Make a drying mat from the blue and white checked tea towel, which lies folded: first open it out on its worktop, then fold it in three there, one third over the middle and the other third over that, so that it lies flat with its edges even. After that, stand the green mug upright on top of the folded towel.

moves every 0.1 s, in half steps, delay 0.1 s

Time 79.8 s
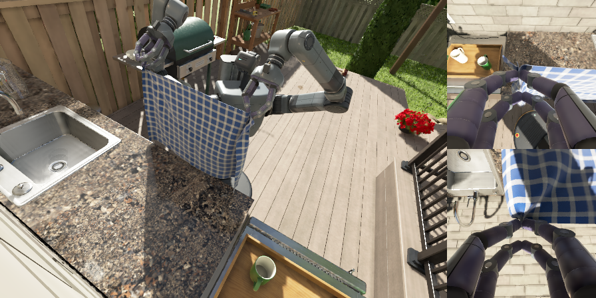C544 R432594467459556428586499449000t522491676i522510676m478506677r478494677e423651548 L539602410468577445414500551000t522504676i522486676m478495677r478508676e649607466

hold
hold
hold
hold
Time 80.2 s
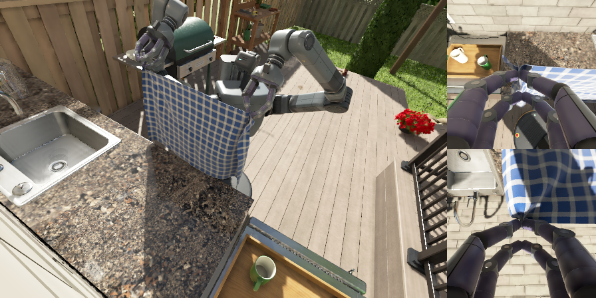C544 R432594467459556428586499449000t522491676i522510676m478506677r478494677e423651548 L539602410468577445414500551000t522504676i522486676m478495677r478508676e649607466

hold
hold
hold
hold
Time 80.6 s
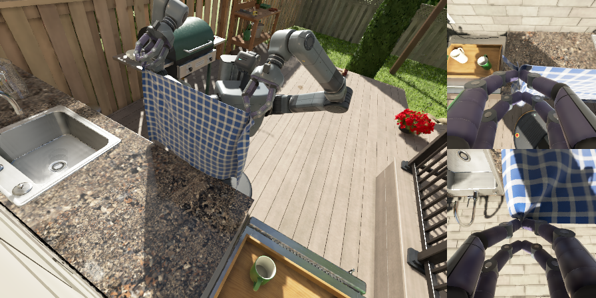C544 R432594467459556428586499449000t522491676i522510676m478506677r478494677e423651548 L539602410468577445414500551000t522504676i522486676m478495677r478508676e649607466

hold
hold
hold
hold
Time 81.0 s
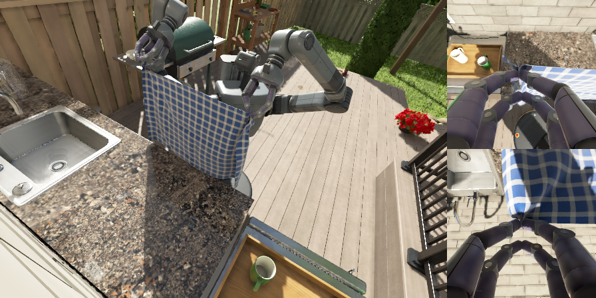C544 R432594467459556428586499449000t522491676i522510676m478506677r478494677e423651548 L539602410468577445414500551000t522504676i522486676m478495677r478508676e649607466

hold
R504504507 L506504508
R507508514 L510508515
R507510514 L510510515
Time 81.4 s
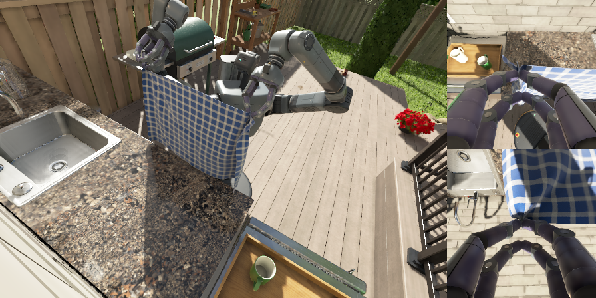C544 R432595468458556429586499449000t522491676i522510676m478506677r478494677e423651548 L540603411468577445414500551000t522504676i522486676m478495677r478508676e649607467

R503514505502500499500 L506514508
R492524484505500497500 L495524489
R478534462507500496500 L481534467498500501500
R465544441511500495500 L469544444
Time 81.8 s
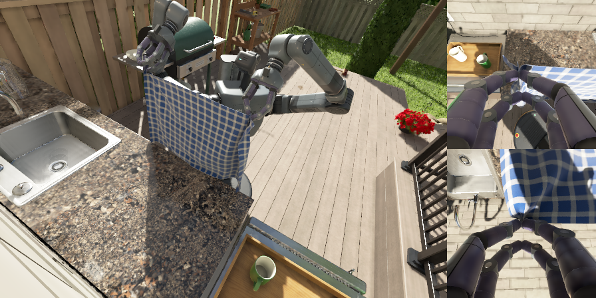C544 R432599467459558430586499449000t522491676i522510676m478506677r478494677e423654548 L540607411467576444414500551000t522504676i522486676m478495677r478508676e651609467

R456550428512500494500 L460552431499498503500
R453554423512500494500 L457554425497498504500
R455554422512500494500 L457554425496500502500
R456552424512500494500 L460554426496500502500
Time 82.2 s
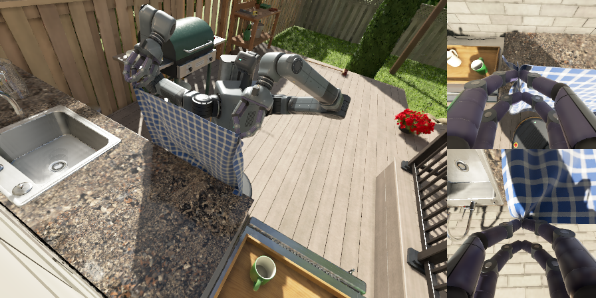C544 R422611451463566435586499449000t522491676i522510676m478506677r478494677e420656543 L531618396467575443413500550000t522504676i522486676m478495677r478508676e646613460

R454552424512500494500 L460556426496500502500
R453554423512500494500 L460556426496500502500
R454558424512500494500 L459558429496500502500
R458564432512500494500 L462562434495500503500
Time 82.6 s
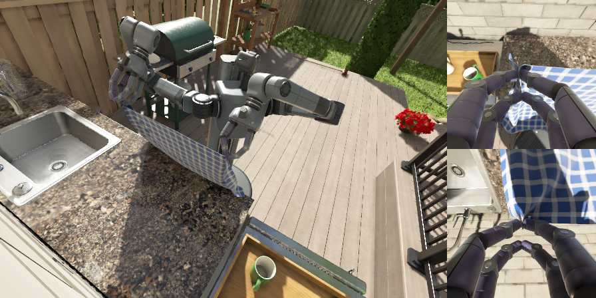C544 R413623434467575442586499449000t522491676i522510676m478506677r478494677e417655539 L522630380466574442414500550000t522504676i522486676m478495677r478508676e638617453

R461570437511500495500e490502480 L465568437
R465576441509500495500e491508482 L468572442495500503500
R467580445509500495500e493508486 L470576446
R468582447509500495500 L473578447496498502500
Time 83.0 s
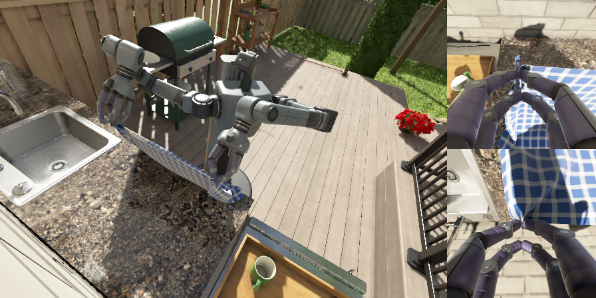C544 R405639420471581449586499450000t522491676i522510676m478506677r478494677e414655534 L514646367465573441414500551000t522504676i522486676m478495677r478508676e631624448

R468584447509500495500 L472580449496500502500
R465582446509500495500 L471578448495500503500
R466582448509500495500e490496476 L473580447
R468584447509500495500e488500472 L471578448497500504500
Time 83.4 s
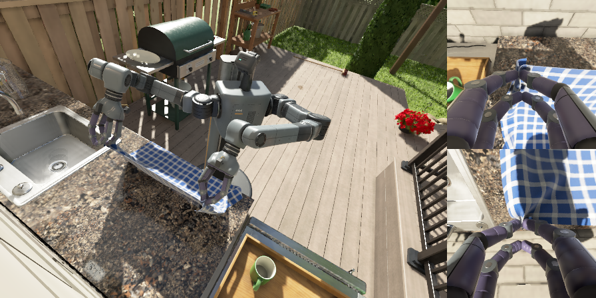C544 R398658408475586455586499450000t522491676i522510676m478506677r478494677e413654531 L507663355465571439414500550000t522504676i522486676m478495677r478508676e625631443

R467584445509500495500e486500464 L471578448497500504500
R467582445509500495500e486494460 L471578448496500502500
R465582446508500498500e487492457 L471576448495500503500
R467580449508500498500e488498459 L472572449
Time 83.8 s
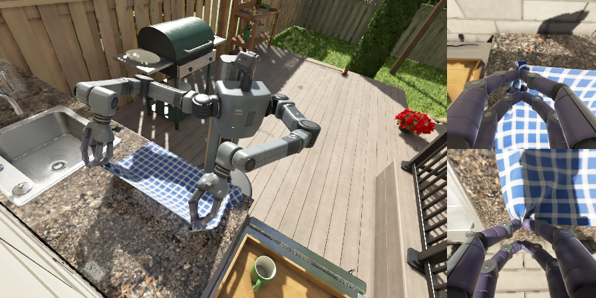C544 R390679395478590462586500450000t522491676i522510676m478506677r478494677e409653520 L499682342463570438414500551000t522504676i522486676m478495677r478508676e614643439

R470576450507500496500e489498456 L475568452496498502500
R471570452e491502460 L477558456
R470564455502500499500e491504457 L478552457
R472558458502500499500 L479544459
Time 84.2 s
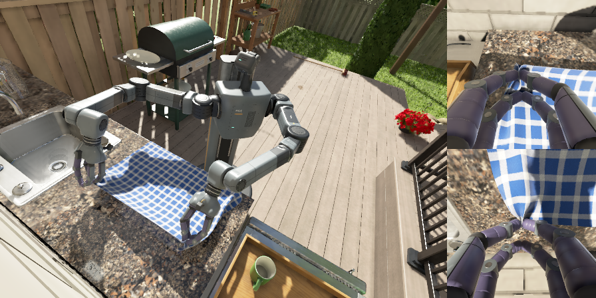C544 R384694385481592466586499450000t522491676i522510676m478506677r478494677e407654513 L494694333463569437414500550000t522504676i522486676m478495677r478508676e606649437

R474552459502500499500 L478540462
R474542459 L482532464
R474532462501502502500 L483522466
R475518464 L484514470
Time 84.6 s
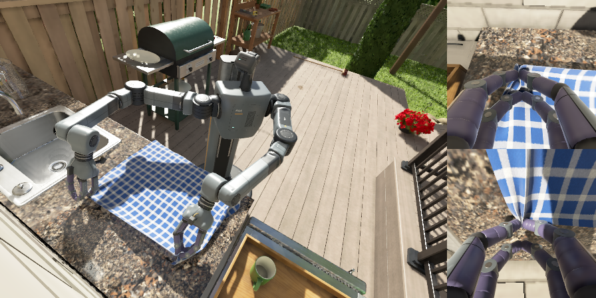C544 R379705376482593468586499450000t522491676i522510676m478506677r478494677e406654503 L490703325463569437414500550000t522504676i522486676m478495677r478508676e594655438

R478510466 L487508475498500501500
R485504480 L494504485
hold
hold
